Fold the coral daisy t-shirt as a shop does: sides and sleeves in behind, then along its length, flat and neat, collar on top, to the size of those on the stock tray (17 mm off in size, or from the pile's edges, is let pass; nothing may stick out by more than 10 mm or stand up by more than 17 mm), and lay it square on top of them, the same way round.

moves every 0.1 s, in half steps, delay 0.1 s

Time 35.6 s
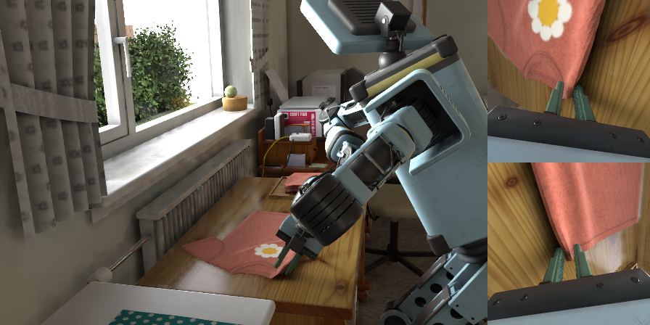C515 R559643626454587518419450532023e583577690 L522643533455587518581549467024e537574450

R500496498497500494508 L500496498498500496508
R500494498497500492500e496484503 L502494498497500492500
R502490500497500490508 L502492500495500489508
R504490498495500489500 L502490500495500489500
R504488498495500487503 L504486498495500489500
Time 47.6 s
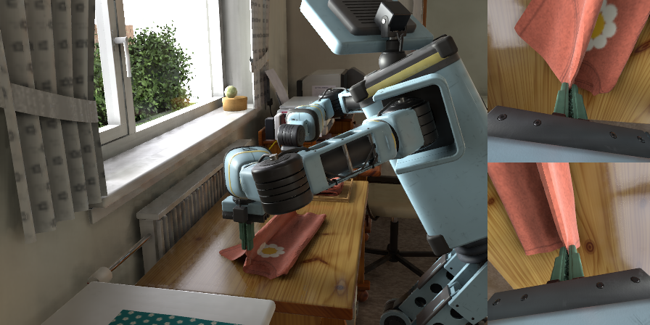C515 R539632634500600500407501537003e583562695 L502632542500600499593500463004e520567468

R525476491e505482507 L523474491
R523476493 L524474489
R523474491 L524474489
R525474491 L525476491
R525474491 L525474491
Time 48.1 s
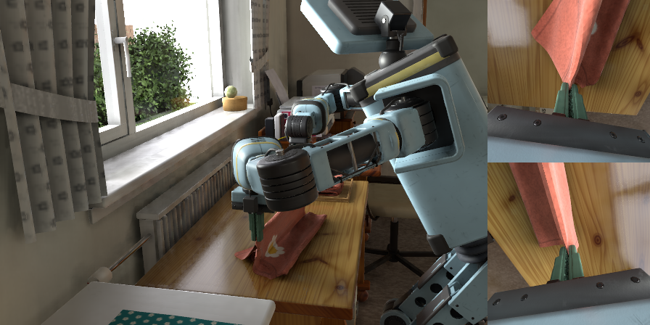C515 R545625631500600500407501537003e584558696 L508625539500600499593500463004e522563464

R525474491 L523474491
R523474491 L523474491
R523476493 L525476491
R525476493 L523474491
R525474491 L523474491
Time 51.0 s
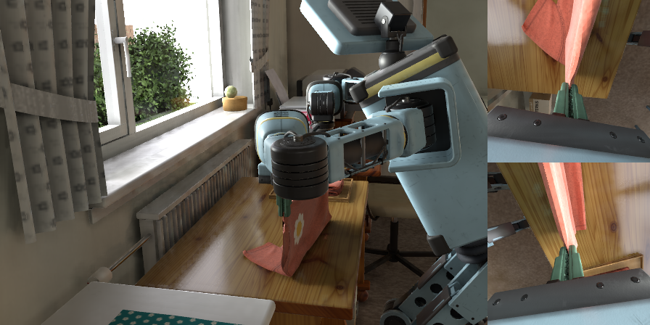C515 R561607624500600500407500537003e585549697 L525607533500600500593500463004e527556456

R502510500 L502510498
R500516500 L500516500
R498516500 L496516502
R492516503 L492518503500500498500
R485518506498500498500 L485518506500500496500
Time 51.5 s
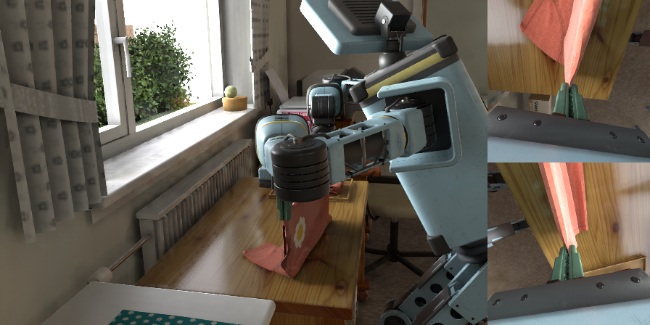C515 R562610624501600500407501537003e585551697 L524610533500600499593499463004e527557456

R481520508498500496500 L481520508498500496500
R481520508498500496500 L481520508498500496500
R481518508498500496500 L481520506498500496500
R481518508498500496500 L481518506498500496500
R483520506498500496500 L481518508
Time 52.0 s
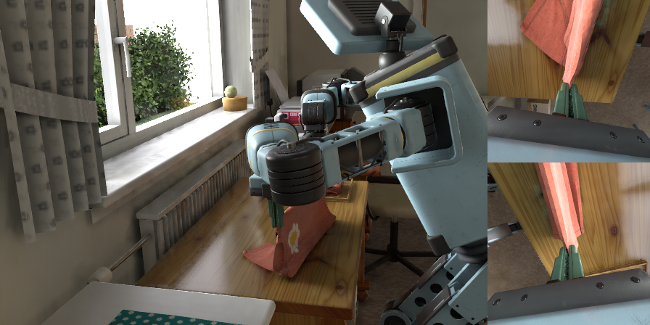C515 R557615626504600499407505537003e585554697 L520615534505600498593495463004e525559459

R483520506498500496500 L481518508498500498500
R481518508498500496500 L483520508498500496500
R481518508498500496500 L481520506498500496500
R481520508498500496500 L481520506498500496500
R481520506498500496500 L483518508498500496500
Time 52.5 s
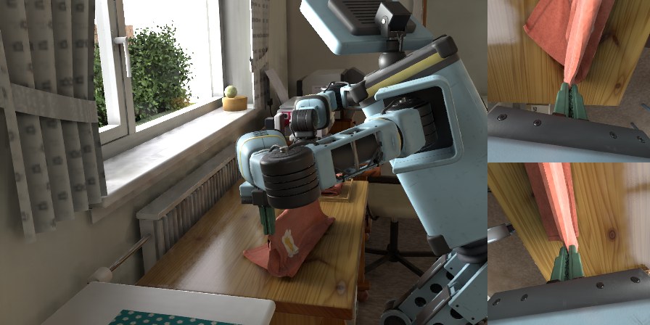C515 R552621628509600497408509537003e584557697 L515621536508600497592491463004e523562462

R481518506498500496500 L483518508498500496500e490502517
R481518508498500498500 L481520508498500496500
R481520508498500498500 L479518508498500496500
R483520508498500496500 L481520506497500496500
R483518506497500494500 L483518506497500496500
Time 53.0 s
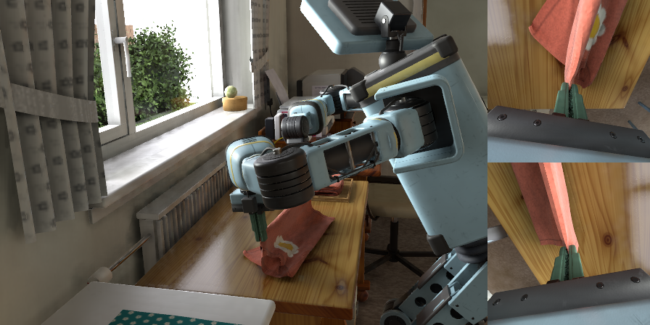C515 R547626630512599496408513537003e583560695 L510626539513599495592486463004e521564466

R481516506497502492500e491502493 L483516506497500494500
R481516506497502492500 L483516508497500492500
R481516508497500492500 L481516508497500492500
R483516508497500492500 L483516508497500492500
R483516508497500492500 L483516508497500492500
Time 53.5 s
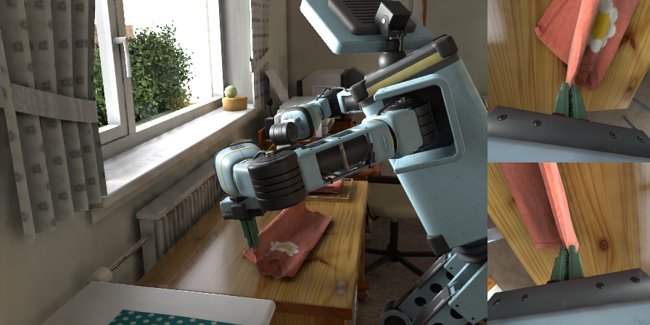C515 R542631632520598492409521537003e581561693 L505630540520598492591479464004e518566472

R483516506497500492500 L481518506497500492500
R481516506495500491500 L481518506497500492500
R481516506497500492500 L483516506497500492500
R483514506497500492500 L483514508497500494500
R483514508497500492500 L481514508497500494500
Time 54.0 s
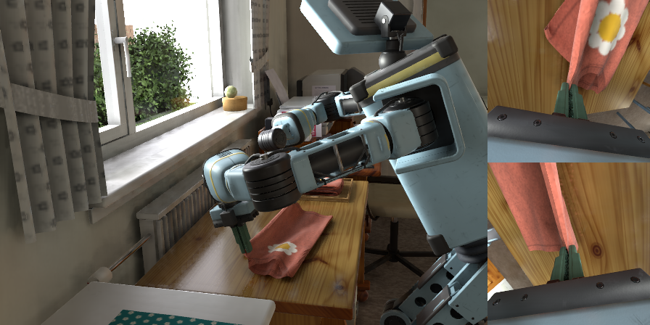C515 R537635634528595489412530536003e578565690 L500635542528595489589470464004e516569478

R483514508497500492500 L481514508495500491500
R481516506497500492500 L483514506495500491500
R481514506497500492500 L483514506497500492500
R481514508497500492500 L481514506497500492500
R481514508497500494500 L481514508497500492500
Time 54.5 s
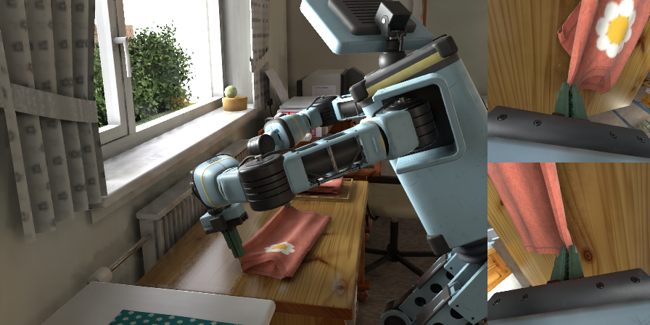C515 R532639636535593486414538535003e575568686 L495639544535592486586462466004e513571486

R483514506497500492500 L483514508497500492500
R483514506497500492500 L483514506497500494500
R485510506 L485512504497500496500
R487508505498500496500 L487508505498500496500
R489506505 L489506505
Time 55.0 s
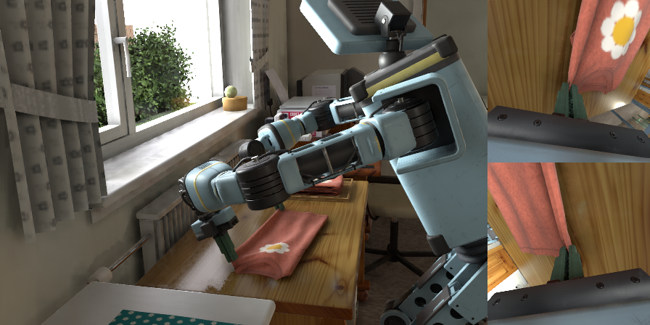C515 R528642638541590484417544534003e571571681 L491642546542589483583455467004e512574494

R489508505498500498500 L489506505498500498500
R489508505498500498500 L489508505498500498500
R490506503 L489506505498500498500
R494502501500500498500 L494504501
R498500502
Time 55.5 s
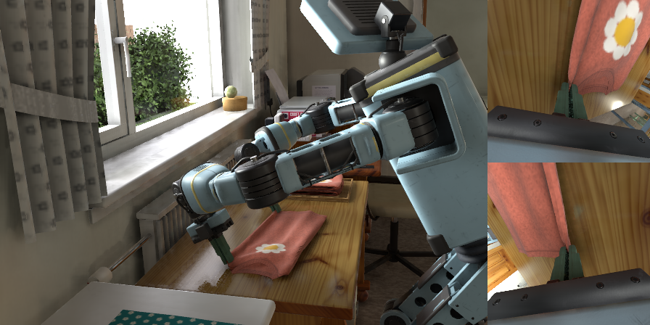C515 R525644639543588482418547533003e569572678 L488644547544588483582453468004e511575499

L500500500
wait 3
R498500502 L498500502
R496500502 L496498503500502498500
R494500501 L494498503
R496500502500500500515 L494498501500502500514
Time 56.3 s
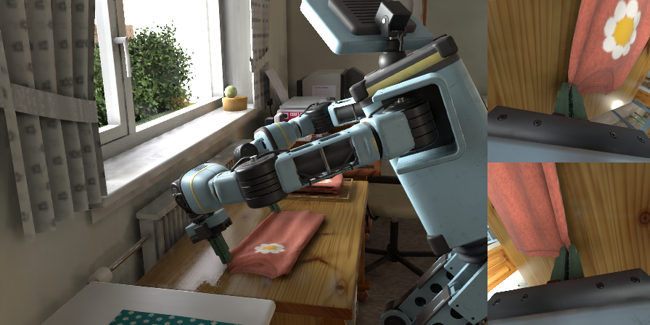C515 R525644639544588482418547533003e569572677 L488644548544588482581452467004e511575501

R498500500500500500507 L496498500500500502506
hold
R500500500500500500497 L500500500
hold
R500500500500500500504
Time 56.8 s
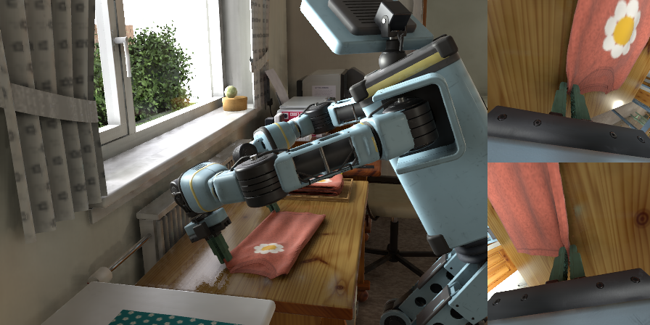C515 R524644639544588482418547533006e568572677 L487643548543588482582453467009e511574501

hold
hold
R500500500500500500504 L500500500500500498505
Le498494502
R500498500e496492500 L500500500500500500500
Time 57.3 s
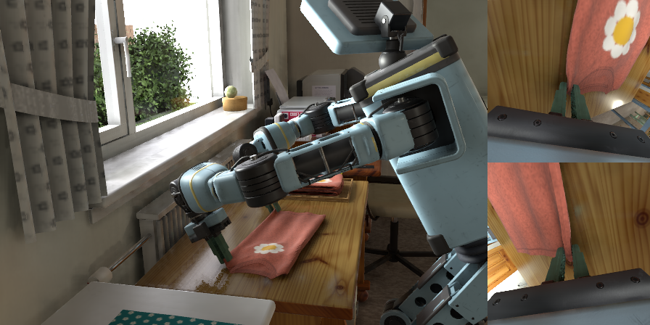C515 R524644639544588482418547533014e568572677 L487644548544588482581452467014e511575501

hold
hold
R500502500
hold
hold
hold
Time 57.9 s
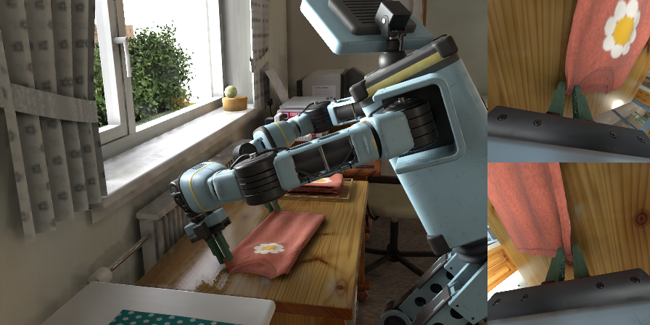C515 R524644639544588482418547533014e568571677 L487644548544588482582453467014e511574501

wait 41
R500500500500500500505 L500500500500500500505
R500498500 L500498500
R500498500500500502506 L500496502502500502505
R498496500 L498496502
R498496502502500502508 L498496500502500502508
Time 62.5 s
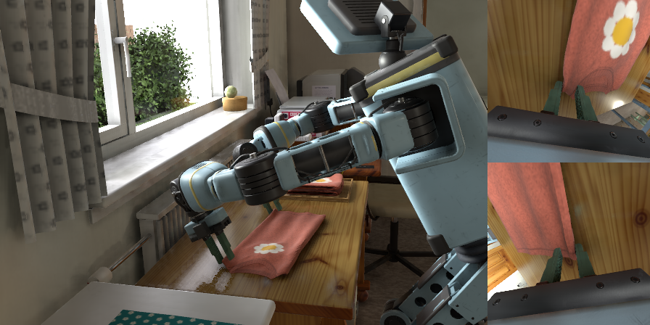C515 R524643639543589482418546533024e568571677 L487643548543589483582454466024e511573501

R498494502503500506500 L498494500501500506500
R498492502503500510508 L498490502503500510508
R498490502503500510500 L498490502505500511500
R498488502505500511500 L498488502505500511500
R498482500507500513500 L498484500507500513500
